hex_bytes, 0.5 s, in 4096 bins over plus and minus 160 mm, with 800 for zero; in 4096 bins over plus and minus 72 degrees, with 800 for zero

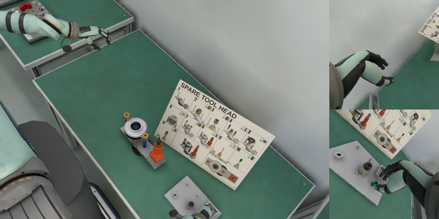R 230 1024 207, 0 100 0, 76 0 66, 22, tips 13 22 105, 20 56 106, 5 57 106. L -174 758 797, 43 89 11, -79 43 -44, 34, tips 13 -16 105, 20 -62 106, 5 -62 105. Base. Camera 1080, 8 83 55, 100 -10 0

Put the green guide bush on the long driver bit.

8067FC947800800800BAA800800800800800800800800800800800800800800800955800800800800800800800800800800800800
